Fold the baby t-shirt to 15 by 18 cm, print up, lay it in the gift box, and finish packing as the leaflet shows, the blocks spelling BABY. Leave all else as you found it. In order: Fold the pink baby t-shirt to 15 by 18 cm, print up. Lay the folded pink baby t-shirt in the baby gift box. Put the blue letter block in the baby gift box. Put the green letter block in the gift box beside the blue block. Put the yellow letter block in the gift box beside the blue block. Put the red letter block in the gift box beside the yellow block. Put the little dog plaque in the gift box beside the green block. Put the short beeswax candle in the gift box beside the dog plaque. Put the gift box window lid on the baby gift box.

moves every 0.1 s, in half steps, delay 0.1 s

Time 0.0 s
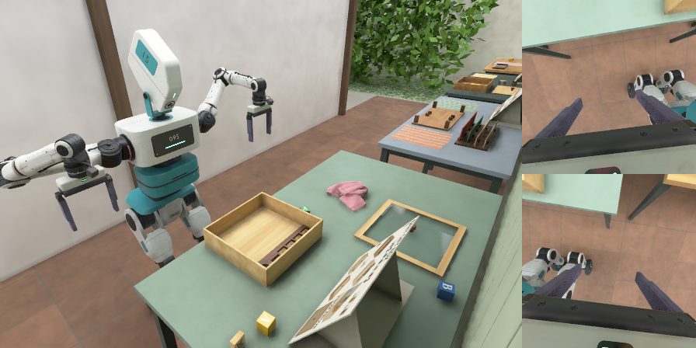C529 R356655456501600499433500426128e289616474 L494649623500600500433500426128e446583679

hold
B500500502
B501500507
B502500515
B503500522
R502500501 B503500529
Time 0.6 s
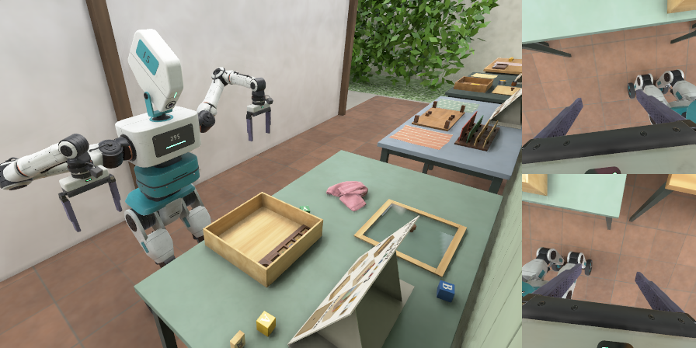C529 R363655455501600499437500423128e294616469 L492649628500600500437500422128e442583682

L499500502 B504500536
B505500542
B506500548
B507501554
B507501559
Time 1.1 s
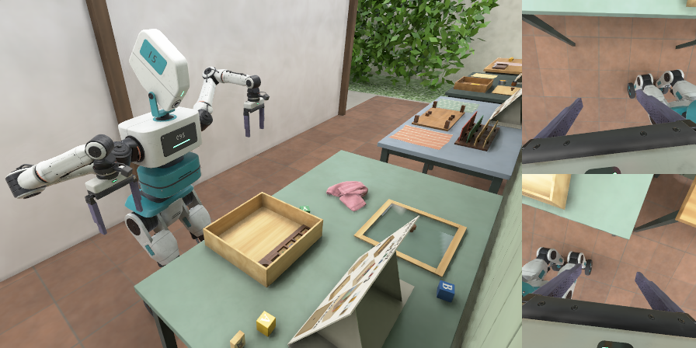C529 R386655453501600499450500413128e317616455 L485649645500600500451500413128e426583690

R502500501 B507500564
B508500568
B509501572
L499500502 B509501575
B509501577
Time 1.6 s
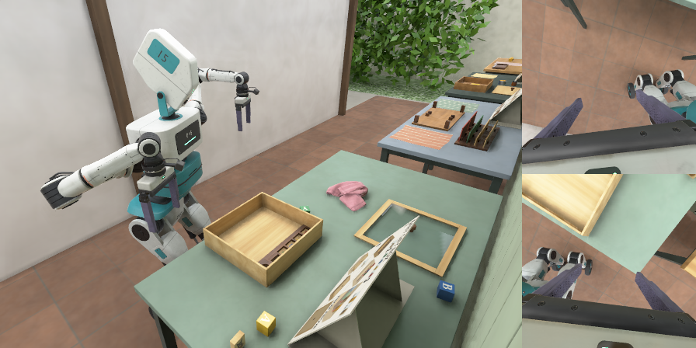C529 R424655458501600499475500403128e357616441 L467650669500600499476500403128e398583697

R500500500 B510500579
B510500581
B510501582
B509501581
B509501580
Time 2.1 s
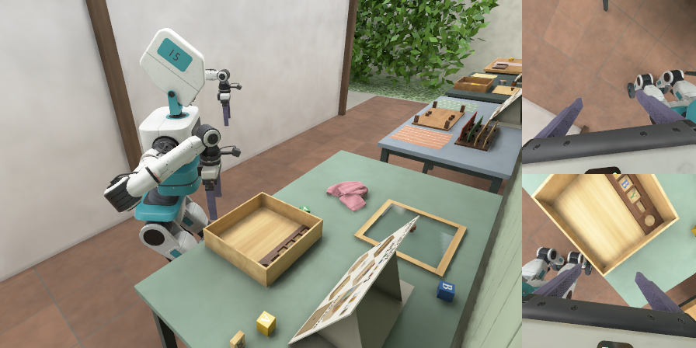C529 R465655476501600500506500400128e406616439 L439649690501600500507500400128e365583695

B510501579
B510501577
B509500575
B508500571
B508501567
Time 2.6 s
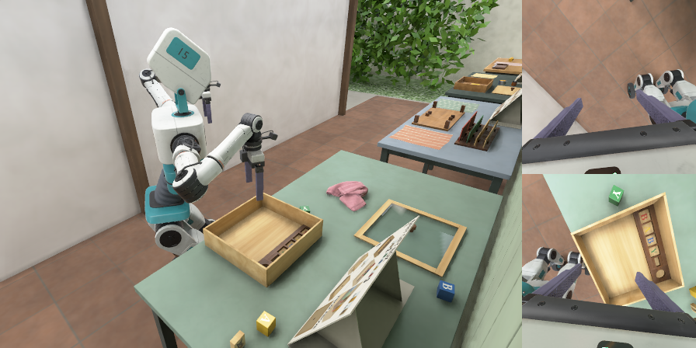C529 R496655503501600500535500407128e451617451 L408649701501600500536500407128e336583683

B508501563
B507500559
B506500553
L501500498 B505500547
B505500541
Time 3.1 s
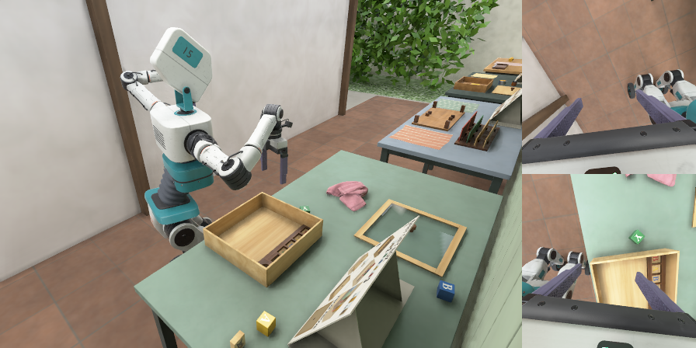C529 R514655531501600500556499417128e480616469 L383650703501600500557500418128e318583670

L502500501 B504500535
R501500498 B503500528
B503500520
R499500498 B502500513
L502500501 B501500506
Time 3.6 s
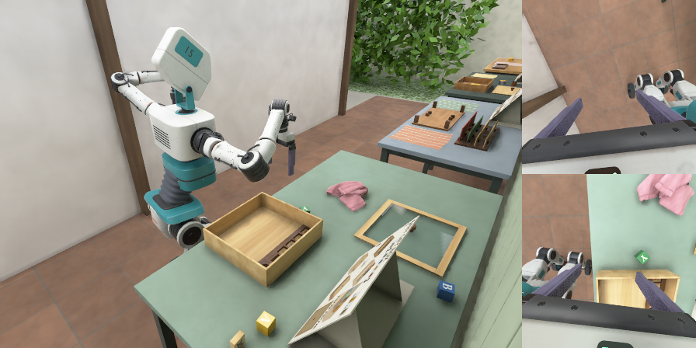C529 R518655541501600500563499422128e491616478 L374650702501600500563500423128e311583663

B503500502
B509500500
B518500500
B527500500
B536500500
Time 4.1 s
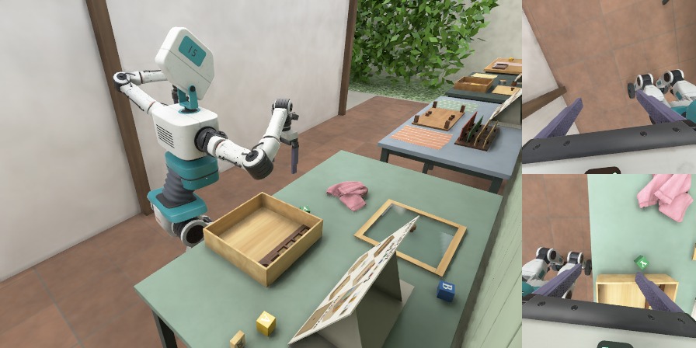C529 R524655546501600501563500423128e497616483 L379649707501600500564500423128e316583668

B543500500
B549500500
B554500501
R500500500 B559500501
B563500500
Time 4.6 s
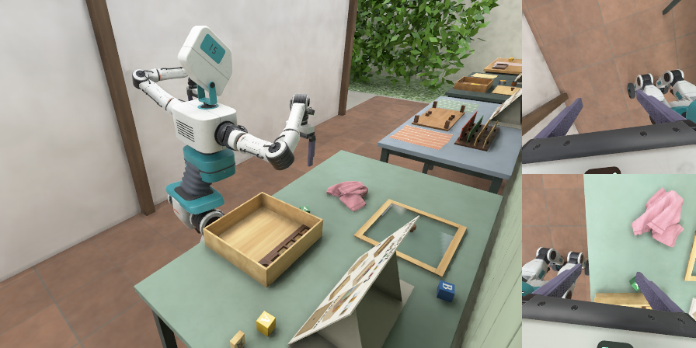C529 R546655564501600501563500423128e519616501 L401649725501600500564500423128e338583686

B566500500
B568500500
B568500500
B567500500
B565500500
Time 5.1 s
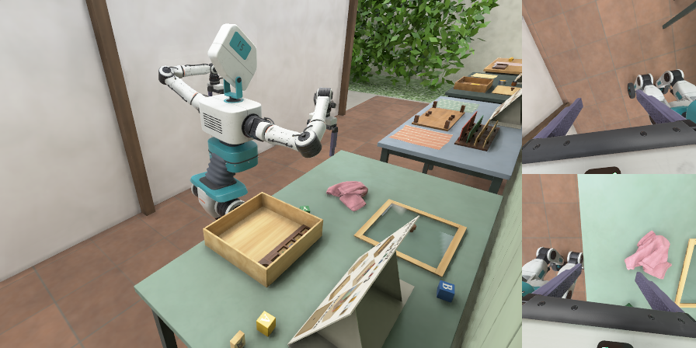C529 R575655589501600500563500423128e548616525 L430649749500600500564500423128e367583710

B562500501
B559500501
B554500500
B548500500
B541500500
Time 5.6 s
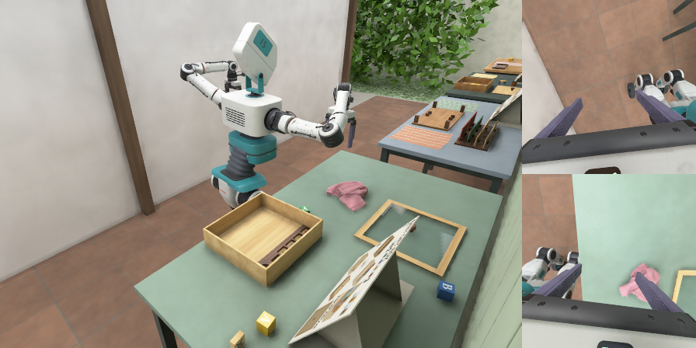C529 R600655609501600500563500423128e573616545 L455650769500600500564500423128e392583730

B534500500
B526500500
B518500500
B509500500
B503500498
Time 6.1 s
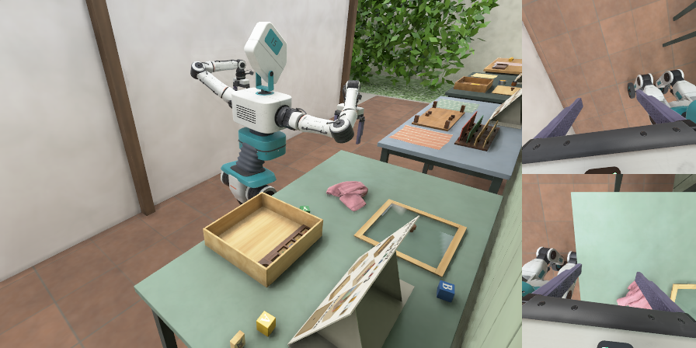C529 R610655617501600500563500423128e583616554 L465650777500600500564500423128e402583738

B500500494
B501500487
B503500479
L502500501 B504500471
B505500465
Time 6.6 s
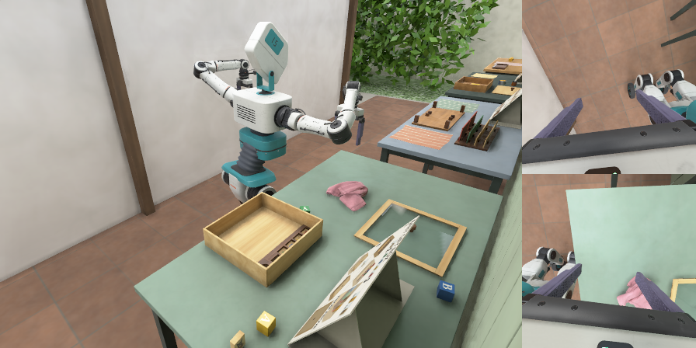C529 R608655610501600500558499419128e577616548 L473649779500600500559500419128e408583744

R501500498 B505500459
R501500498 L502500501 B506500453
B507500447
B507500442
B507500437
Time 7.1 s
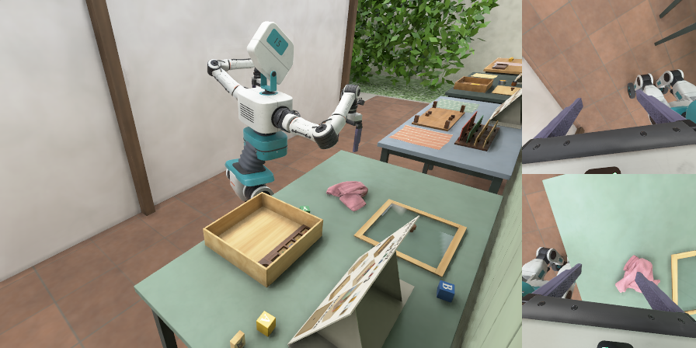C529 R600655590501600500542500409128e557616536 L500649782500600500542500409128e430583761

R498500499 B508499432
B509499428
L502500499 B509499426
B509500423
B509500421
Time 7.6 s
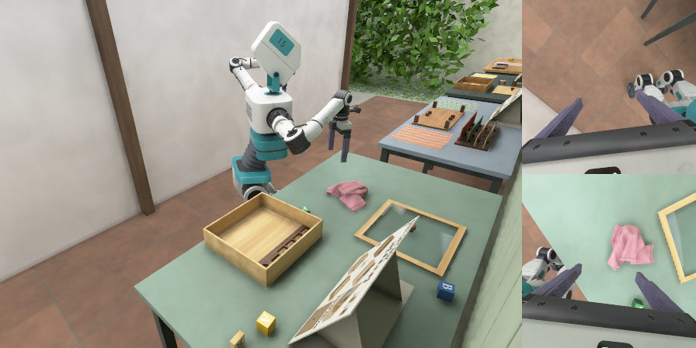C529 R581655565501600500515500401128e525616524 L540649777500600500515500401128e466582776

B510499419
B510499419
B510499419
R498500499 B510499419
B510499420
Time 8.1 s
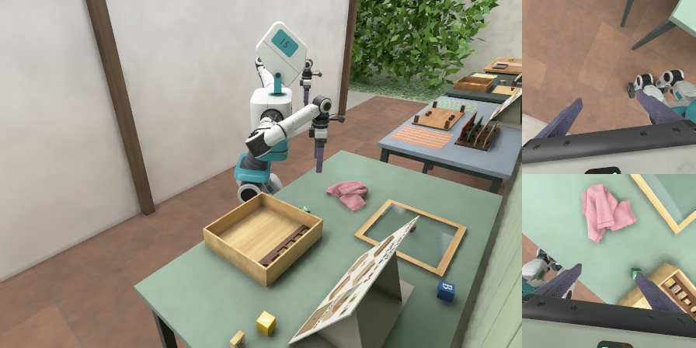C529 R553655543501600499483500401128e487616522 L580649758500600500484500401128e510582780

B509500422
B509500425
B509499428
B508499431
R501500498 L500500500 B507499435
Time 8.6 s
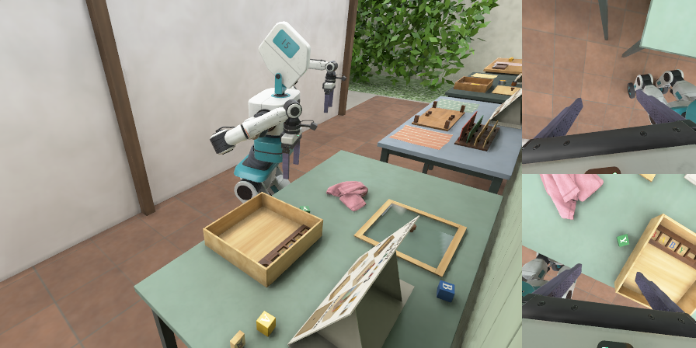C529 R520655532501600499453500412128e453615531 L612649727500600500454500411128e549582772

B507500440
B507500445
R502500501 B506500451
B505500457
B504500463
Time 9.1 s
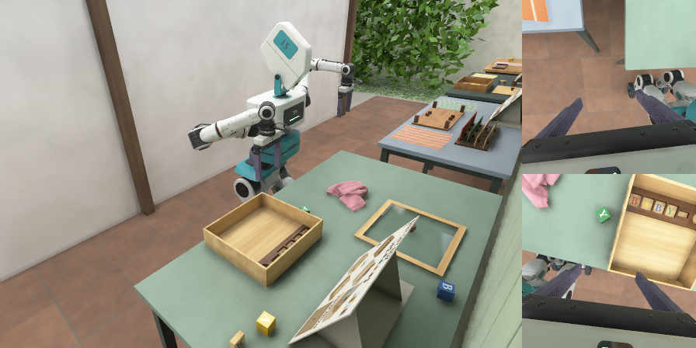C529 R500655530501600499438500421128e432616543 L626649706500600500439500421128e575582759

L499500502 B504500470
B503500477
R502500501 B502500484
R502500501 L499500502 B501500491
hold
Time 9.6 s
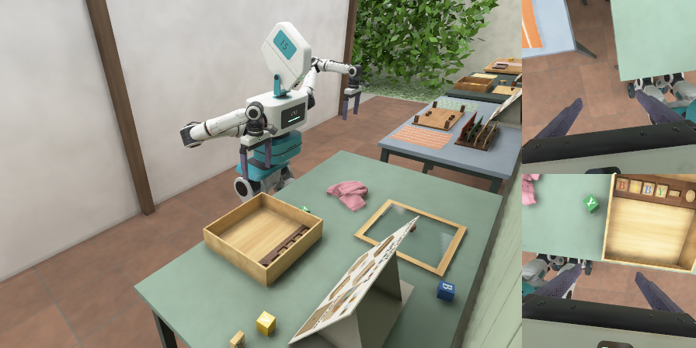C529 R491655531501600499432500427128e425616549 L630649696500600500432500426128e583583753

hold
hold
hold
L501500496498498499500
L504502493496498501500e509512505
L507504489493498502500e514520508
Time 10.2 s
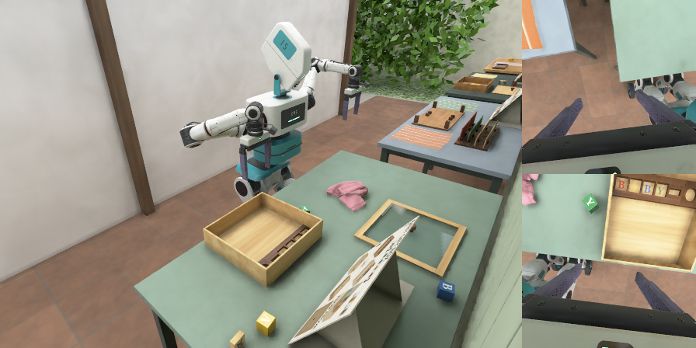C529 R491655531501600499432500427128e425616549 L631650695500600499433499426128e584584754

L510506484491496502500e518526509
L512506478489494501500e522532510
L513506475487492501500e527538509
L515506469485492502500e531542508
L514506462484492504500e538548506
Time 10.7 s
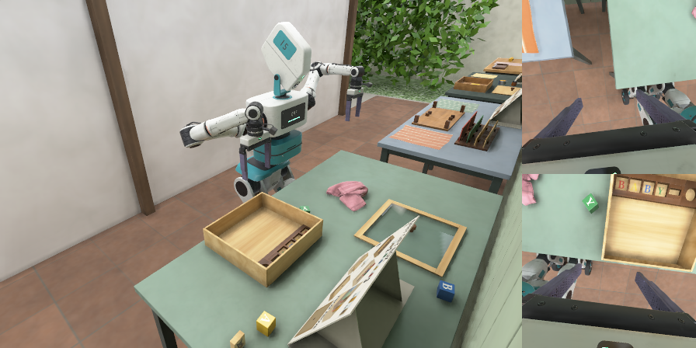C529 R491655531501600499432500427128e425616549 L634651690499599488437490423128e591593756

L516504457482492506500e541552503
L518504449482492506500e546556498
L517502443482492506500e552560491
L515500436481492507500e554562485
L515496429481492509500e559560474
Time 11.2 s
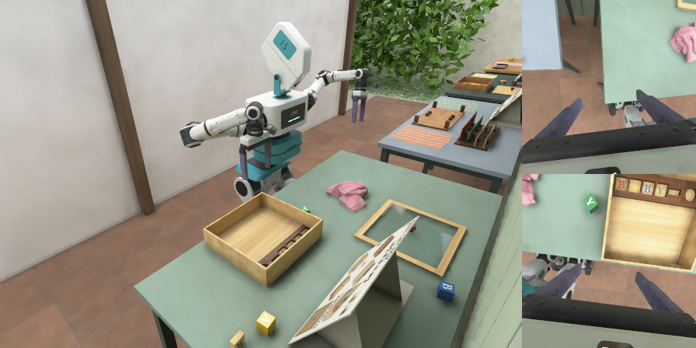C529 R491654531501600499432500427128e425616549 L638652675495596471444473421128e605609754

L513492421481494509500e561556465
L509488413481494509500e563552457
L502484409482496512500
L499478404484498512500e565546435
Re497496503 L492472398487498511500e561534425
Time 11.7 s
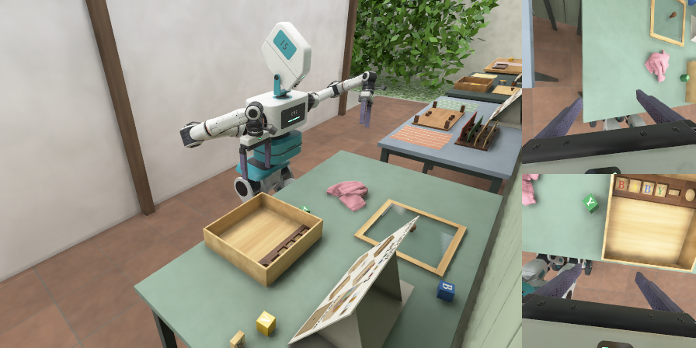C529 R491654531501600499432500427128e425616549 L640648652486588455453454425128e623624740

L484466396489500510500e557524420
L479464395491502510500e553516411
L472468395493502511500e547508403
L468476396498504508500e540500399
L465486398502506507500e532492397
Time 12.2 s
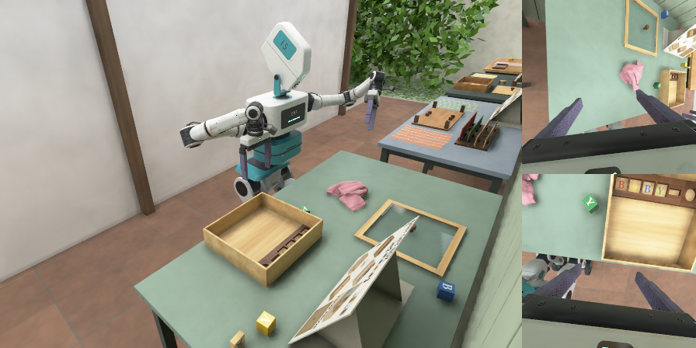C529 R491654531501600499432499427128e425616549 L635639623477583449457444429128e637628713

L463500399507508506500e523492390
L460514402511510505500e514488392
L459528406514510502500e505484396
Re500502500 L459538412517510498500e496482398
L459544421520510495500e489480404
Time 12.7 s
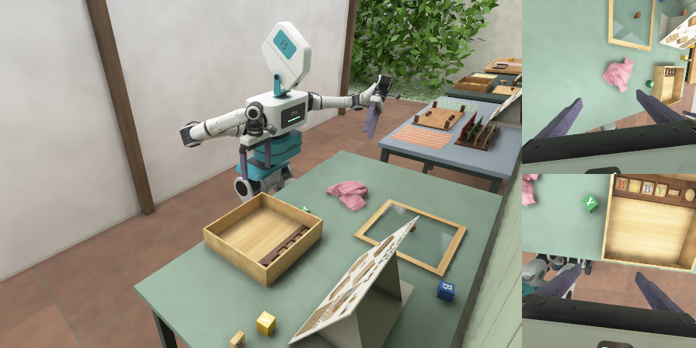C529 R491654531500600499432499427128e424615549 L623642595469587461453451427128e640623682

L461546428519510491500e482480404
L461546436518508488500e478480413
L463544445518508486500e472484420
Re500502500 L470542450517506484500e470482428
L472536457515506483500e468480435
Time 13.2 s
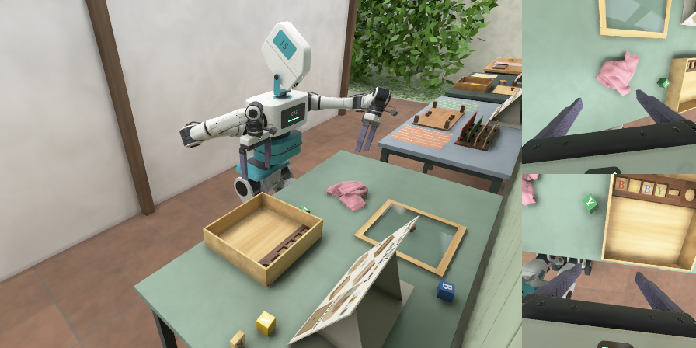C529 R491655531501600499432499427128e425617549 L612655577476595482442471424128e633618657

L474530464513506483500e468480444
L479528470510504484500e468484448
L484522473510504484500e468488456
L487518478508504486500e470486459
L489514480506502485500
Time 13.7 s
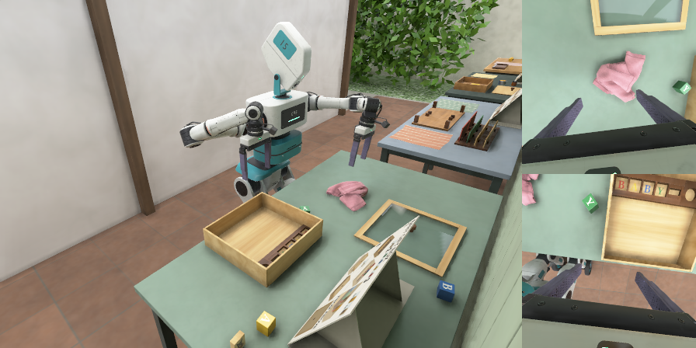C529 R491654531500600499432499427128e425616549 L606663568490599495435490424128e623613643

L492510485505502489500
L494508490505502491500
L498506493502500492500
L497502495
hold
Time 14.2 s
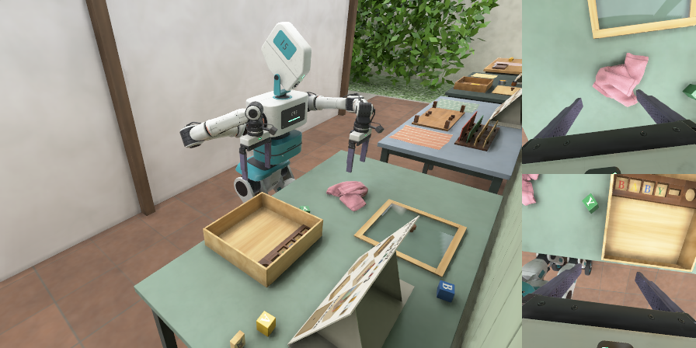C529 R491655531501600499432500427128e425616549 L605666565500600500434500425128e619612638

hold
hold
R502500501
R509504506503500497500
R517508513506500493500
R527510522510502492500
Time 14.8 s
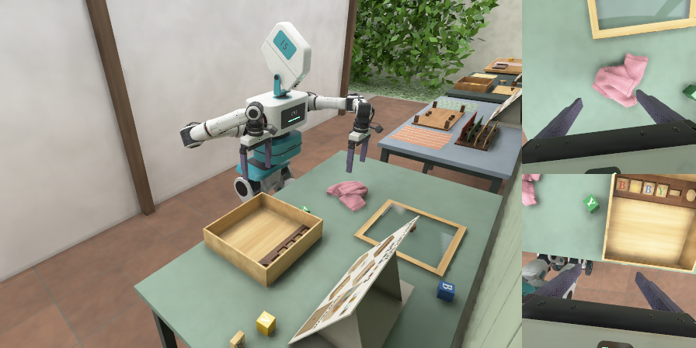C529 R493655532503600501432503427128e425616549 L604666565500600499434499425128e619612638

R539512531515502490500
R549512540519504484500
R556512552524506481500
R562508562530508481500 L500500500
R570504571536510481500
